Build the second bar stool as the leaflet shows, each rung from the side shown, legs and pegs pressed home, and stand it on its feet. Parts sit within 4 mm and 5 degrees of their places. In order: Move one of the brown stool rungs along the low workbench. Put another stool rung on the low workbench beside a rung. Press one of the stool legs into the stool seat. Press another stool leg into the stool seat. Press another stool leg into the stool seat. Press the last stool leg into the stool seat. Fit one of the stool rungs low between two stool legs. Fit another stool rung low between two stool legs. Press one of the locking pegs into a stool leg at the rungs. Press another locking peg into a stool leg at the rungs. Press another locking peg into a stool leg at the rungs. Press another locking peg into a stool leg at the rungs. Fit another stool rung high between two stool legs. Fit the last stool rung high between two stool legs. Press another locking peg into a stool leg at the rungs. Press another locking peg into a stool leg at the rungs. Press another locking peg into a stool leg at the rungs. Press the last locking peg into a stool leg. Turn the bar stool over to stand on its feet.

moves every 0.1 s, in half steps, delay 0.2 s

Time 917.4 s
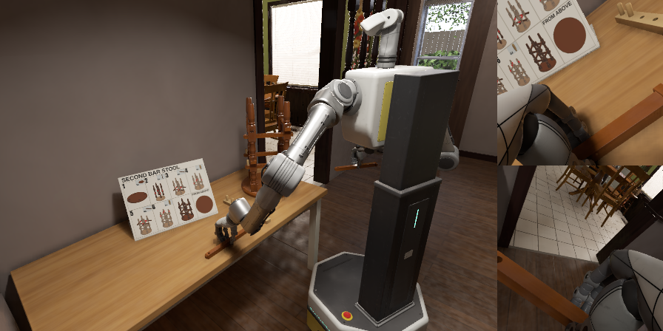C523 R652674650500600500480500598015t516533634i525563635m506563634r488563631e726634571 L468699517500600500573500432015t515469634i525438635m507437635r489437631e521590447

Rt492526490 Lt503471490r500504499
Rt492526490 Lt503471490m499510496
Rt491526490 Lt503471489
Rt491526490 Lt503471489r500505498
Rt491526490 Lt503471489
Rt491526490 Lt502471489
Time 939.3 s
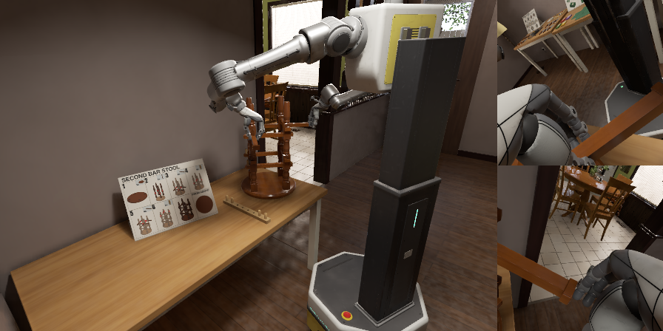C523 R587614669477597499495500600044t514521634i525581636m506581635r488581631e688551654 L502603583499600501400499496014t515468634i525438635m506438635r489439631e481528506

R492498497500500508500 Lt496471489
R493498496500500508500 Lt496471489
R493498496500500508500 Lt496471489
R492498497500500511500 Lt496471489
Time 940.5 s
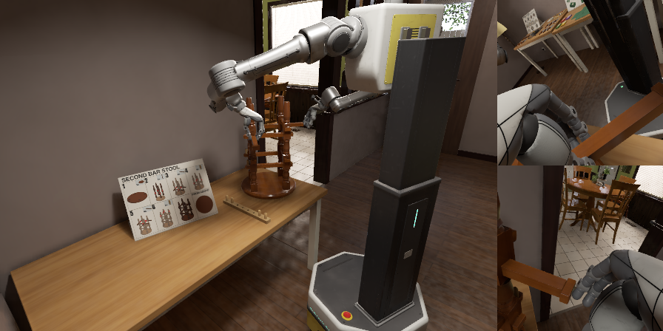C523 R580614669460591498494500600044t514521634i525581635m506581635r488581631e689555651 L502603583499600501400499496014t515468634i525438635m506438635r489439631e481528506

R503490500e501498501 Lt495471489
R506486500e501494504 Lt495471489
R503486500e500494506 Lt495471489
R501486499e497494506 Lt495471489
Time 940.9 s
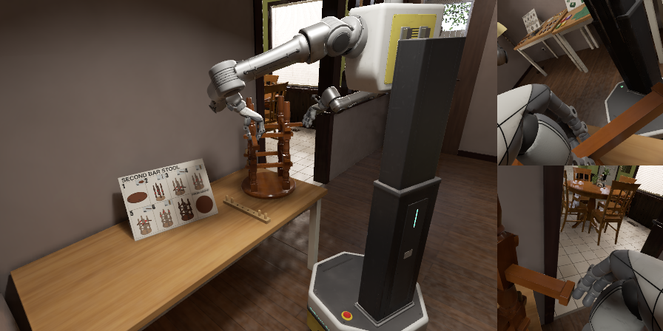C523 R579613669458591497494500600044t514521634i525581635m506581635r488581631e690554651 L502603583499600501400499496014t515468634i525438635m506438635r489438631e481527506

R501486499e497494506 Lt495471489
R501490499 Lt495471489
Lt495471489
Lt495471489
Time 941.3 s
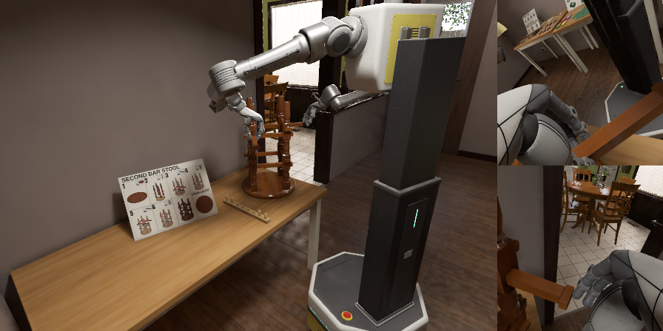C523 R579610669458591497494500600044t514521634i525581635m506581635r488581631e690553652 L502603583499600501400499496014t515468634i525438635m506438635r489438631e481528506

Lt495471489
Lt495471489
R503500500 Lt495471489
R501502499 Lt495471489
R499502499 Lt495471489
R494500500 Lt495471489
R492498500 Lt494471489
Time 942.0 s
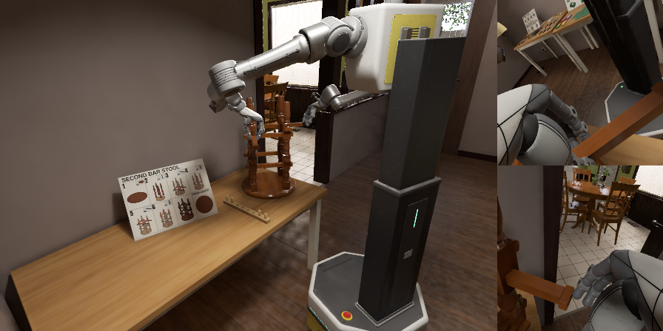C523 R579611669458591497494500600044t514521634i525581635m506581635r488581631e689554651 L502603583499600501400499496014t515468634i525438635m506438635r489438631e481528506

R490498498 Lt494471489
R490498498 Lt494471489
R492498500 Lt494471489
R492498500 Lt494471489
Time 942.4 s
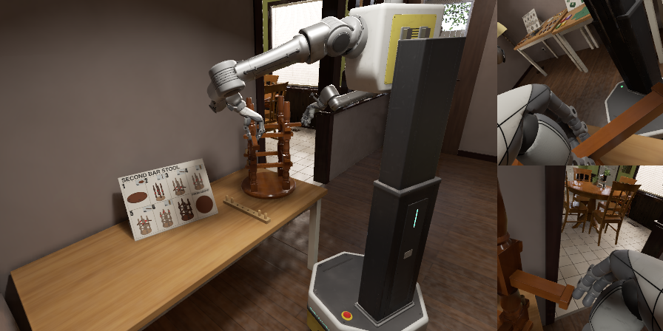C523 R577611669458591497494500600044t514521634i525581635m506581635r488581631e687554651 L502603583499600501400499496014t515468634i525438635m506438635r489438631e481528506

R490498498 Lt494471489
R492498497 Lt494471489
R492500497 Lt494471489
R492500500 Lt494471489
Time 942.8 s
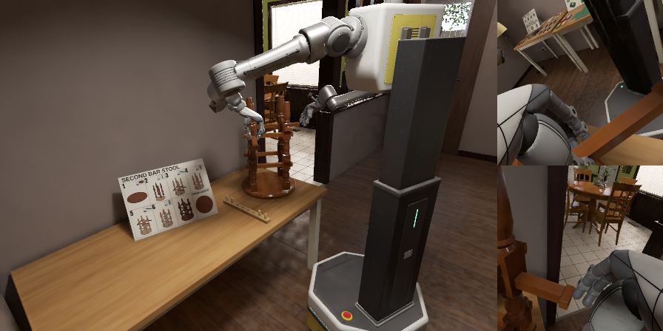C523 R574611669458591497494500600044t514521634i525581635m506581635r488581631e685555651 L502603583499600501400499496014t515468634i525438635m506438635r489438631e481528506

R492498500 Lt494471489
R492496497 Lt494471489
R490498495 Lt494471489
R490500498e484498504 Lt494471489
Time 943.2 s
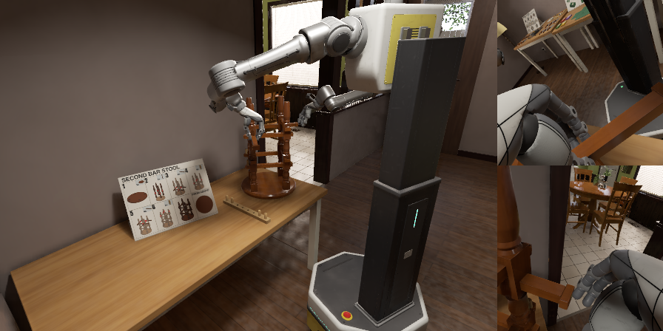C523 R572611669458591497494500600044t514521634i525581635m506581635r488581631e682555651 L502603583499600501400499496014t515468634i525438635m506438635r489438631e481528506

R490500498e484496504 Lt494471489
R492498500 Lt494471489
R490498498 Lt494471489
R492500497 Lt494471489
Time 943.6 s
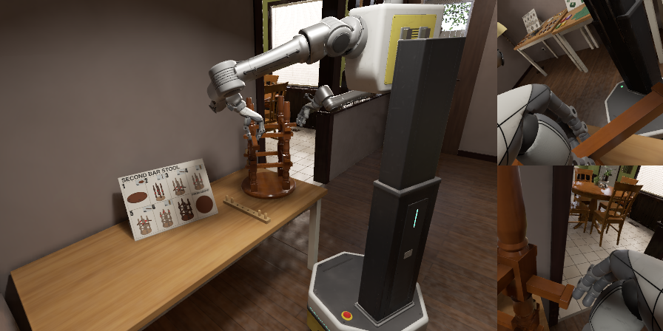C523 R569611668458591497494500600044t514521634i525581635m506581635r488581631e680555651 L502603583499600501400499496014t515468634i525438635m506438635r489438631e481527506

R492500497 Lt494471489i497515494
R492500497 Lt494471489
R490500498 Lt493471489
R490500498 Lt493471489
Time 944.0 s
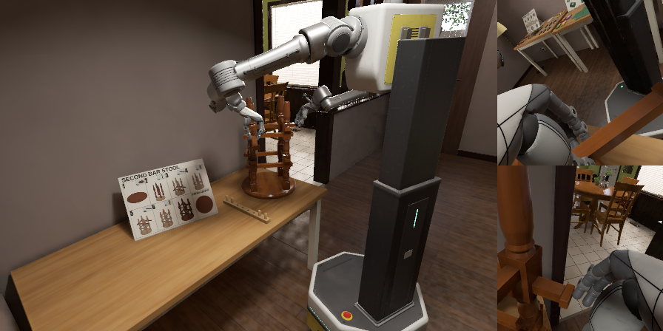C523 R567611668458591497494500600044t514521634i525581635m506581635r488581631e677556651 L502603583499600501400499496014t515468634i524438635m506438635r489438631e481528506

R490498498 Lt493471489
R492498497 Lt493471489
R493500498 Lt493471489
R493500498 Lt493471489
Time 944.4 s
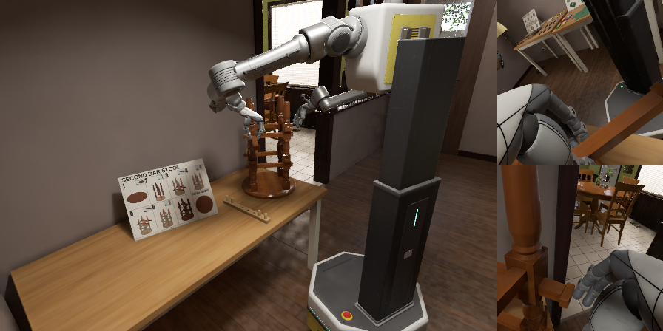C523 R564612668458591497494500600044t514521634i525581635m506581635r488581631e675556651 L502603583499600501400499496014t515468634i524438635m506438635r489439631e481528506

R492500500 Lt493471489
R490500498 Lt493471489
R490500498 Lt493471489
R490500498 Lt493471489
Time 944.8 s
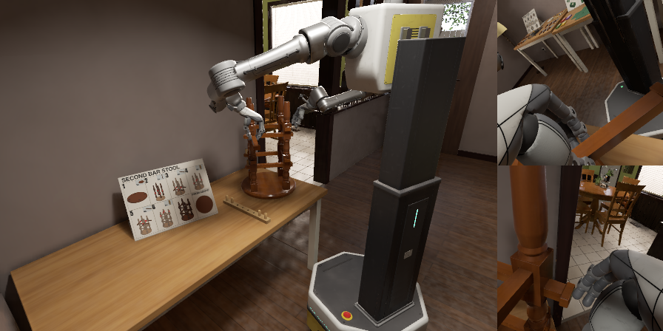C523 R562612668458591497494500600044t514521634i525581635m506581635r488581631e673557650 L502603583499600501400499496014t515468634i524438635m506438635r489439631e481528506

R492500500e486496502 Lt492471489
R493500498e486496502 Lt492471489
R492500497e486498500 Lt492471489
R492500497 Lt492471489
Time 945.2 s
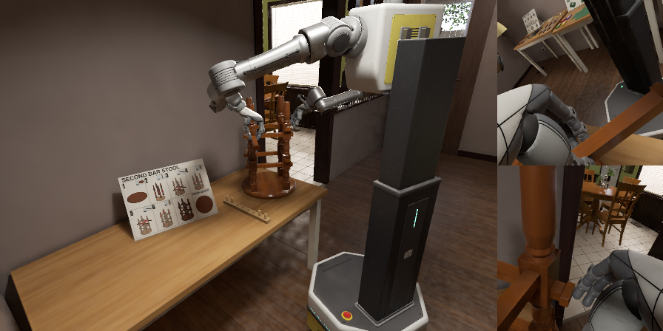C523 R559613668458591497494500600044t514521634i525581635m506581635r488581631e670556650 L502603583499600501400499496014t515468634i524438635m506438635r489439631e481528506

R490500498 Lt492471489
R492500500 Lt492471488
R490500498 Lt492471488
R492498497 Lt492472489
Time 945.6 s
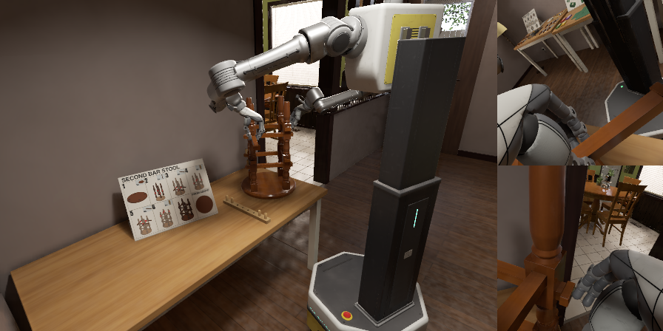C523 R557613668458591497494500600044t514521634i525581635m506581635r488581631e668556650 L502603583499600501400499496014t515468634i524438635m506438635r489439631e481527506

R492498497 Lt492472489
R493496496i500500501 Lt492472489
R504498499 Lt491472489
Lt491472489
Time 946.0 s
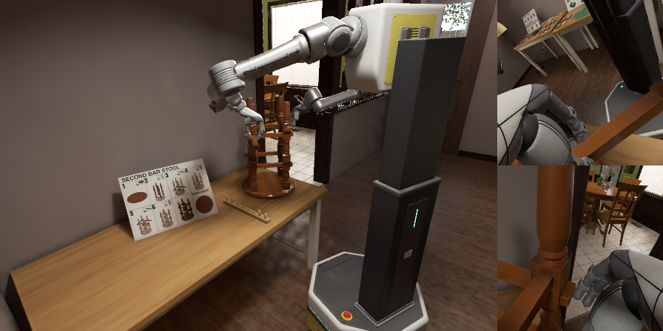C523 R556613668458591498495500600044t514521634i524580635m506581635r488581631e666557649 L502603583499600501400499496014t515468634i524438635m506438635r489439631e481528506

Ri501500500 Lt491472489
Lt491472489
Lt491472489
Lt491472489
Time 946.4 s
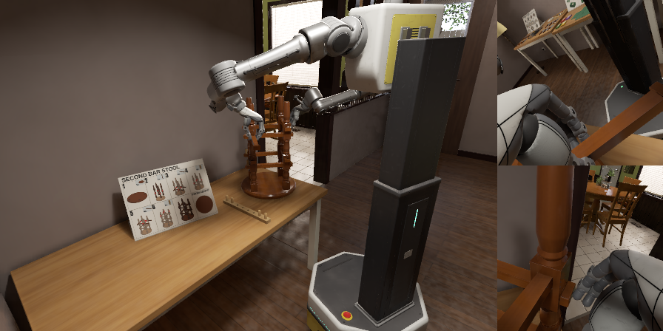C523 R556613668458591498494500600044t514521634i524581636m506581635r488581631e667557649 L502603583499600501400499496014t515468633i524438635m506438635r489439631e481528506

R504498499i501500500 Lt491472489
R517498501 Lt491472489
R534498501 Lt491472489
R558498500 Lt491472489
R576498499500498503500e571494508 Lt491472489
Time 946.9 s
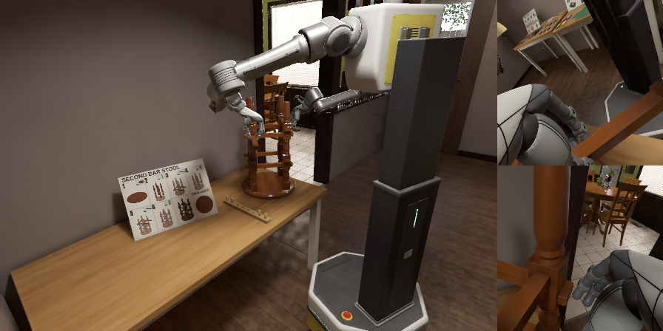C523 R559613668458591497494500600044t514521634i525581636m506581635r488581631e670557649 L502603583499600501400499496014t516468633i524438635m506438635r489439631e481528506

R591504491500492503500e589488507 Lt491472489
R598508485500484503500e600486502 Lt491472489
R598512479499480501500e606484496 Lt491472489
R598514479497480503500e603478493 Lt491472489
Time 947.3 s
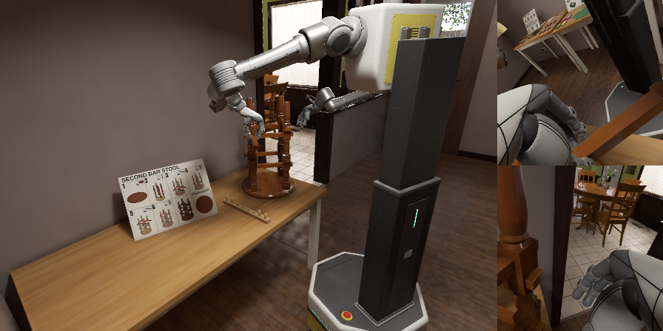C523 R576614666457590495489500599044t514521634i525581636m506581635r488581631e688555650 L502603583499600501400499496014t516468633i524438635m506438635r489439631e481527506

R597512477498480504500e602474489 Lt491472489
R597512475498480504500e602470483 Lt491472489
R600514472497478503500 Lt491472490
R601514473497478503500 Lt491472490
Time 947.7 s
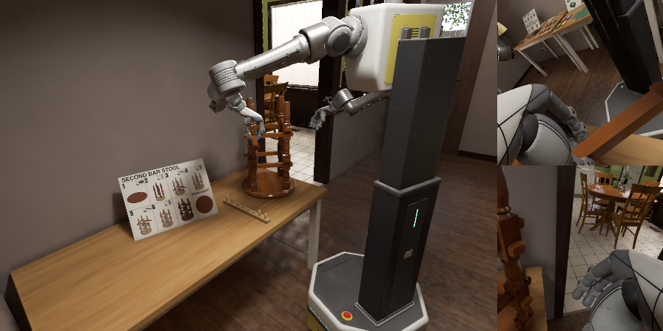C523 R595616661456589489475500597044t514521634i525581636m506581635r488581631e710551648 L502603583499600501400499496014t516468633i524438635m506438635r489439631e481528506

R603514472498480504500 Lt491472489m500509496
R600512472498480504500e589460466 Lt491472489
R600512472498480504500e582456464 Lt491472489
R597510475497480503500 Lt491472489
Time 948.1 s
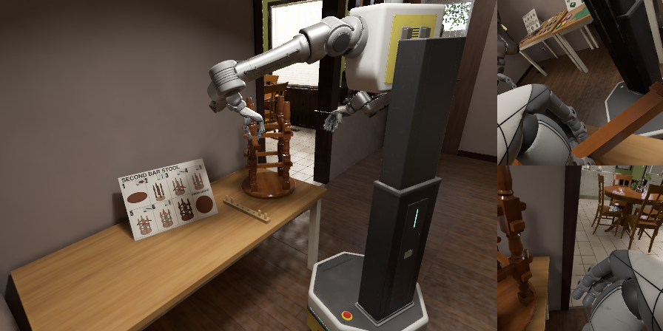C523 R618619654457588481459500591044t514521634i525581636m506581635r488581631e730543640 L502603583499600501400499496014t515468633i524438635m506438635r489439631e481528506

R597512475497480503500 Lt491472490
R593510473498480504500 Lt491472490
R583506477498482504500 Lt491472490
R568504482497486503500 Lt491472489
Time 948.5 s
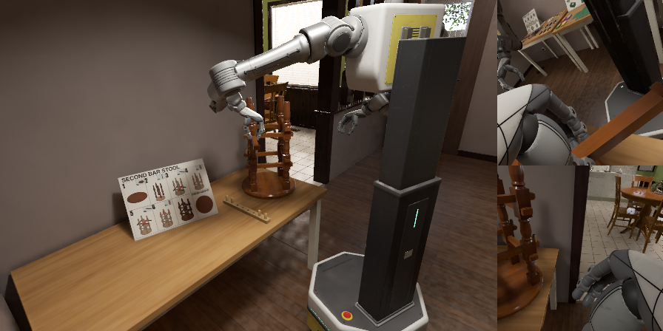C523 R638621649458587474447500585044t514521634i525581636m506581635r488581631e745535630 L502603584499600501400499496014t515468634i524438635m506438635r489439631e481528507

R550502486499488501500 Lt491472489i499515494
R537502487499492501500 Lt491472489
R521502494 Lt491472489
Lt491472489i497514494
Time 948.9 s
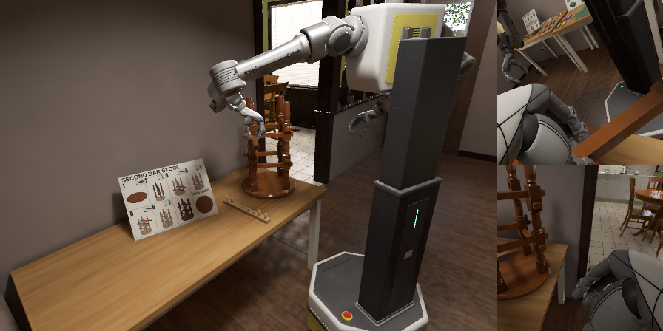C523 R648622646460586470441500580044t514521634i525581636m506581635r488581631e753532622 L502603584499600501400499496014t515469633i526438635m506438635r489438631e481528507

Lt491472489
Lt491472489
R501498499 Lt491472489
Lt491472490
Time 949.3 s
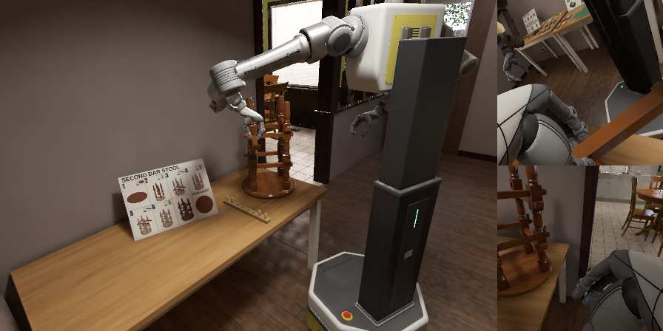C523 R648622646459586470441500580044t514521634i525581636m506581635r488581631e754533621 L502603584499600501400499496014t515469633i525438635m506438635r489438631e481528507

Lt491472490
R500498497 Lt491472490
Lt491472490
Lt491472489
Lt491472489r500504499
Lt491472489
L501498501500500497500t491472490
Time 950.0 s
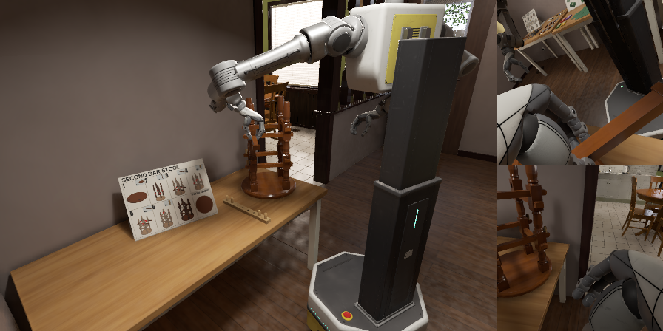C523 R648622646459586470441500580044t514521634i525581636m506581635r488581631e754532621 L502603583499600501400499496014t515469633i525438635m506438635r489439631e481528507

L501498504500502494500t491472490r500504498
L500496506500504494500t491472490
L500498506t491472489
L500498506t491472489
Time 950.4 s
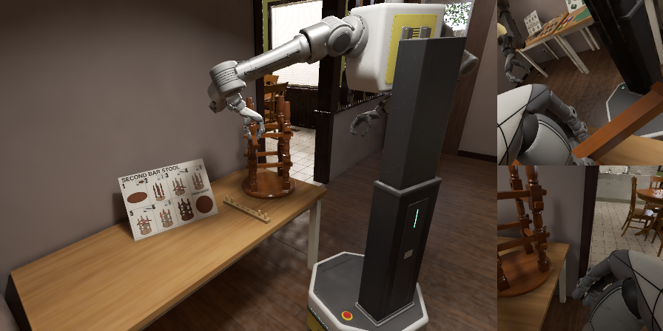C523 R648622646459586470441500580044t514521634i525581636m506581635r488581631e754532621 L502603584502600501400502497014t515469633i525438635m506439635r489439631e481529508

L503498506t491472489
L503496506t491472489
L501498507t491472490
L500500508t491472490
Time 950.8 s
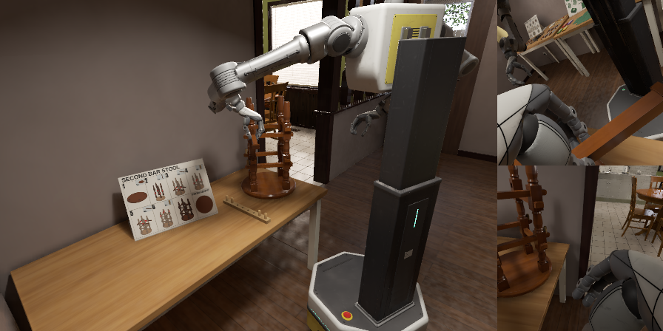C523 R648622646459586470441500580044t514521634i525581636m506581635r488581631e754532621 L502603586503600501400503498014t515469633i525438635m506439635r489439631e481529509

L500500511t491472490
L500500511t491472490
L500498511t491472489
L500498511t491472489
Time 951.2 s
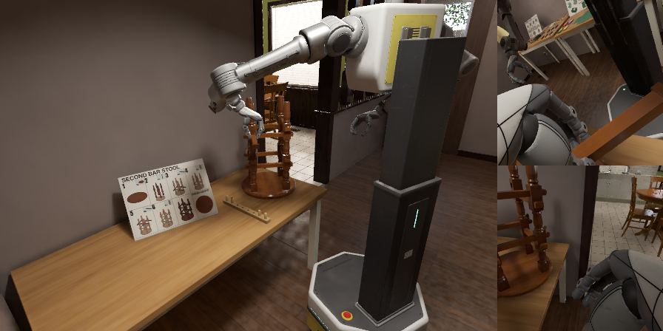C523 R648622646459586470441500580044t514521634i525581636m506581635r488581631e754532621 L502603588503600500400503498014t515469633i525439635m506439635r489439631e481530512

L500498511t491472489
L498498510t491472490
L498496510t491472490
L501496510t491472490
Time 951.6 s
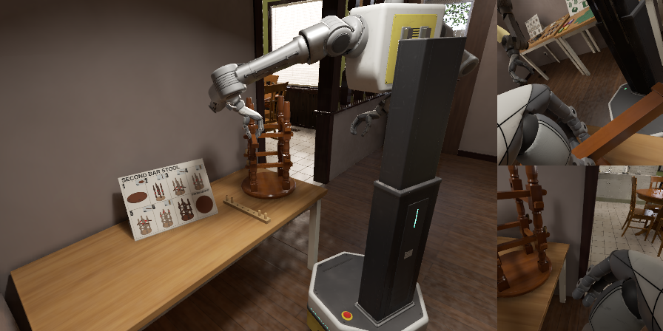C523 R648622646459586470441500580044t514521634i525581636m506581635r488581631e754532621 L501603591503600500400503498014t515469633i525439635m506439635r489439631e481531514

L501496510t491472490
L500498508t491472490
L500498508t491472490
L501498510t491472490
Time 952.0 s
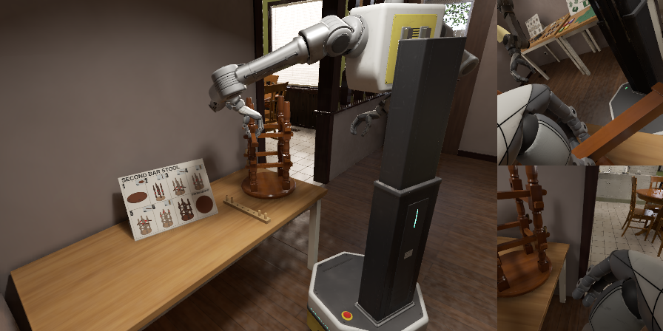C523 R648622646459586470441500580044t514521634i525581636m506581635r488581631e754532621 L501603593502600501400503498014t515469633i525439635m506439635r489439631e481532516

L501496510t491472490
L501498510t491472490
L501498510t491472490
L501498510t491472490
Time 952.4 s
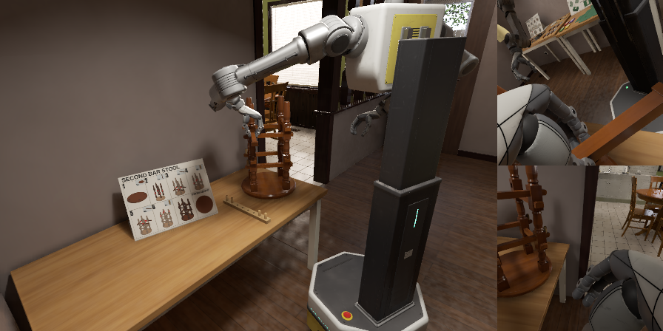C523 R648622646459586470441500580044t514521634i525581636m506581635r488581631e754532621 L501603595502600500400503498014t515469633i525439635m506439635r489439631e481532519

L501498510t491472490
L501498510t491472490
L501498510t491472490
L501498510t491472490
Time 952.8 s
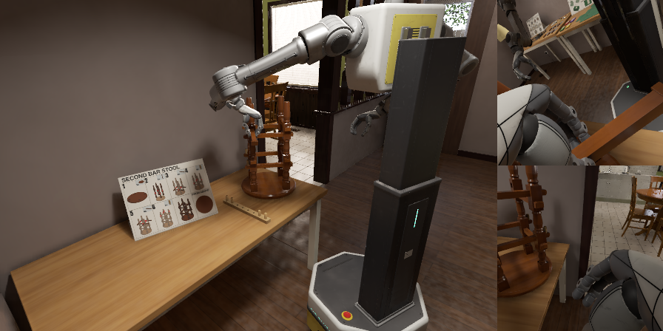C523 R648622646459586470441500580044t514521634i525581636m506581635r488581631e754532621 L501603598503600500400503498014t515469633i525439635m506439635r489439631e481533521

L501498510t491472490
L501498510t491472490
L501498510t491472490
L500496511t491472490
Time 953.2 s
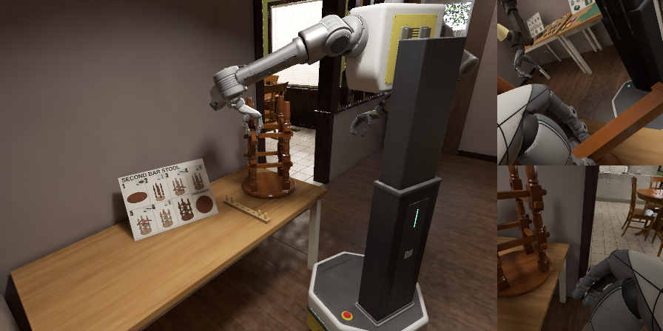C523 R648622646459586470441500580044t514521634i525581636m506581635r488581631e754532621 L501603601502600500400502497014t515469633i525439635m506439635r489439631e482534523

L500496511t491472490
L500498511t491472490
L501498507t491472490
L501498504t491472490
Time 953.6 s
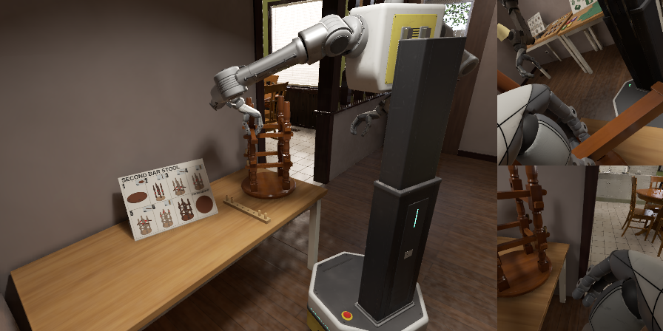C523 R648622646459586470441500580044t514521634i525581636m506581635r488581631e754532621 L501603603503600500400503498014t515469633i525439635m506439635r489439631e482534526

Lt491472490
Lt491472490
Lt491472490
Lt496483495i499508497m500505497r500502499
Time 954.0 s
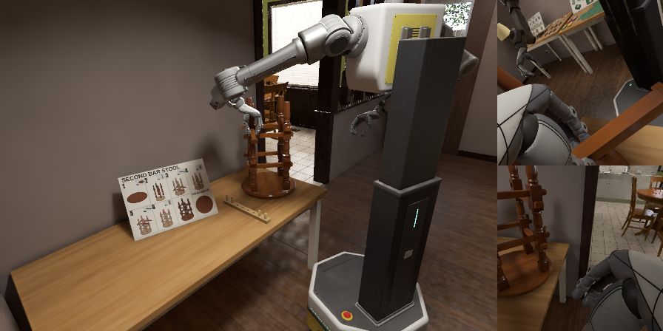C523 R648622646459586470441500580044t514521634i525581636m506581635r488581631e754532621 L501603604502600500400502498014t515469633i525439635m506439635r489439631e482534527

Lt499497500i500501500m500501500r500501500
Lt500501500i500499500m500499500r500499500
hold
Li500499500m500499500r500499500
Lt500500499i500499500m500499500r500498500
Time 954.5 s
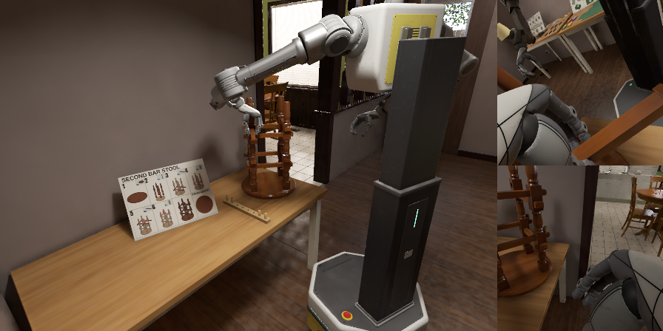C523 R648622646459586470441500580044t514521634i525581636m506581635r488581631e754532621 L501603604502600501400502497018t515472634i525437635m506437635r489438631e482534527

Lt500503500i500496500m500496500r500496500
Lt499507500i500489500m500489500r500491500
Lt499509500i500486500m500487500r500487500
Lt499509500i500487500m500486500r500486500
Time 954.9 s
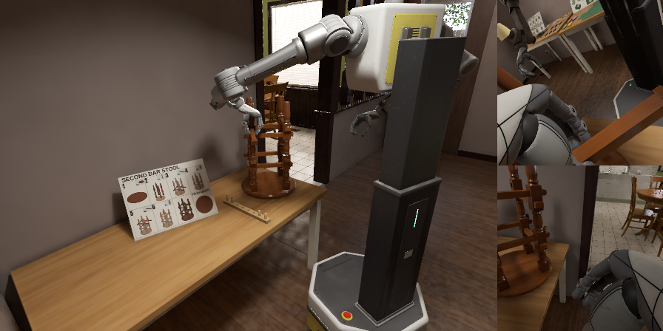C523 R648622646459586470441500580044t514521634i525581636m506581635r488581631e754532621 L501603604502600501400502497025t515474634i525433635m506433635r489433631e482534527

Lt499504500r500490500
Lt500501501
Lt500498501
hold
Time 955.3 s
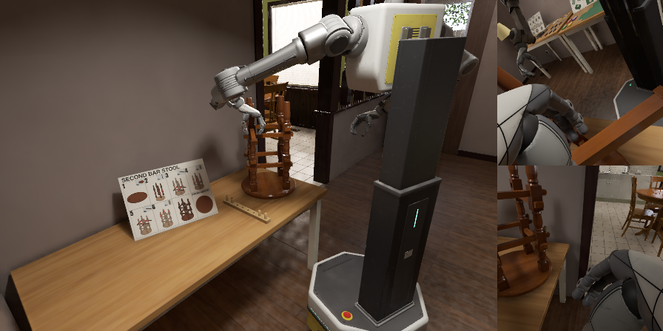C523 R648622646459586470441500580044t514521634i525581636m506581635r488581631e754532621 L501603604502600501400502497046t513482634i525420635m506419635r489419631e482534527

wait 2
L502498493
L502500479
L503502462501498501500
L502504443
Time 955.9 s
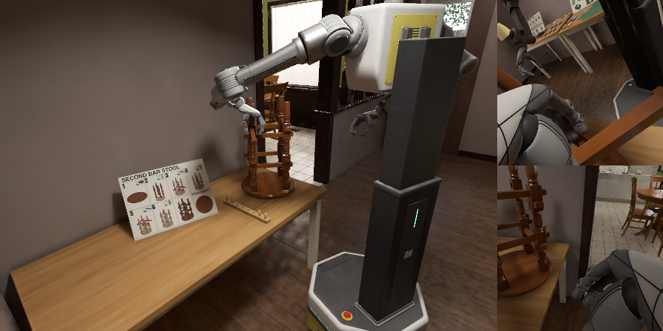C523 R648622646459586470441500580044t514521634i525581636m506581635r488581631e754532621 L501603602502600501400502497044t514480634i525420635m506419635r489419631e482534525

L502504429504498502500
L504504414
L506506404503498500500
L507506403503498500500
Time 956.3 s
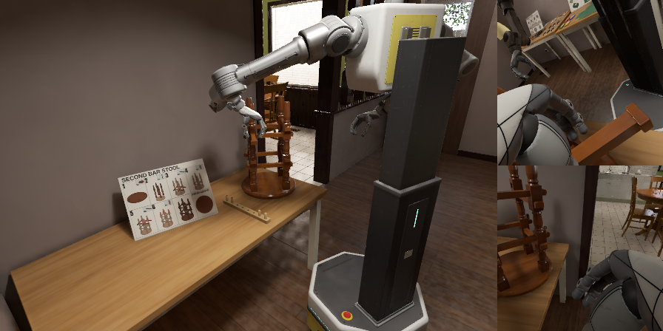C523 R648622646459586470441500580044t514521634i525581636m506581635r488581631e754532621 L501604589501600503400501496044t514480634i525420635m506419635r489419631e481530511

L509508404503498500500
L506508404504498502500
L500508412
L482506440
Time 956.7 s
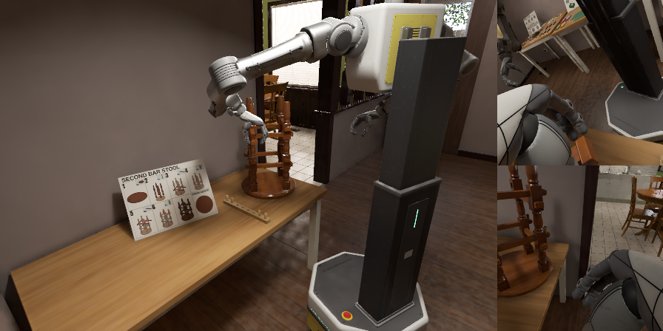C523 R648622646459586470441500580044t514521634i525581636m506581635r488581631e754533621 L503606567500600506400500494044t514480634i525420635m506419635r489419631e482522493

L470506468500500500500
L466506488
L473504495
L486500497
